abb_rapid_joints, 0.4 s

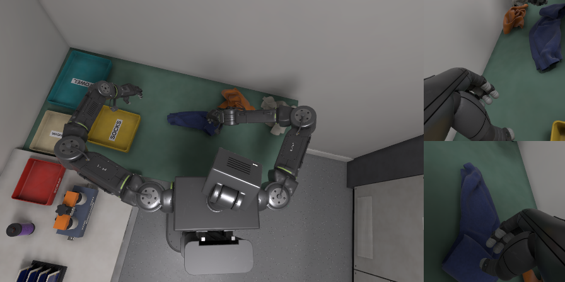R joints 99 31 -121 113 59 -42 55, 461 -36 78, -9 -9 -99, 72 68 -13, 17, tips 13 24 104, 18 54 105, 3 54 105, -10 54 102, -23 56 92. L joints 93 66 -108 80 132 -50 -64, 553 347 132, 5 -8 -100, -54 84 -9, 45, tips 13 -10 104, 18 -68 105, 3 -68 105, -10 -68 102, -23 -70 92. Torso joints 714. Base. Camera 6 103 1213, 30 -11 -95, -2 -99 11
T_ROB_R: MoveAbsJ [98.6,31.0,-120.9,113.5,58.7,-42.1,54.8], vmax, fine, tool0;
T_ROB_R: g_MoveTo 16.7;
T_ROB_R: Set_thumb [12.9,24.4,104.3];
T_ROB_R: Set_index [17.8,53.6,105.4];
T_ROB_R: Set_middle [3.2,53.8,105.2];
T_ROB_R: Set_ring [-10.3,53.8,102.0];
T_ROB_R: Set_little [-23.1,56.0,91.5];
T_ROB_L: MoveAbsJ [93.0,66.4,-107.9,79.6,132.4,-49.6,-63.7], vmax, fine, tool0;
T_ROB_L: g_MoveTo 45.4;
T_ROB_L: Set_thumb [12.8,-10.1,104.4];
T_ROB_L: Set_index [17.9,-68.3,105.2];
T_ROB_L: Set_middle [3.2,-68.0,105.0];
T_ROB_L: Set_ring [-10.3,-68.2,102.2];
T_ROB_L: Set_little [-22.8,-70.2,92.0];
Set_torso [713.9];
Set_base [0.0,0.0,0.0];

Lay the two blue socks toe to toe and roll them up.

T_ROB_R: MoveAbsJ [87.4,46.4,-115.8,125.7,25.2,-38.7,67.3], vmax, fine, tool0;
T_ROB_R: g_MoveTo 16.6;
T_ROB_R: Set_thumb [13.1,24.7,104.1];
T_ROB_R: Set_index [17.8,54.2,105.5];
T_ROB_R: Set_middle [3.2,53.1,105.5];
T_ROB_R: Set_ring [-10.2,54.1,101.8];
T_ROB_R: Set_little [-23.1,56.1,91.6];
T_ROB_L: MoveAbsJ [93.0,66.4,-107.9,79.5,132.4,-49.7,-63.8], vmax, fine, tool0;
T_ROB_L: g_MoveTo 45.3;
T_ROB_L: Set_thumb [12.9,-10.3,104.2];
T_ROB_L: Set_index [17.5,-69.1,105.2];
T_ROB_L: Set_middle [3.2,-68.2,105.0];
T_ROB_L: Set_ring [-10.3,-68.2,102.0];
T_ROB_L: Set_little [-22.8,-70.3,91.9];
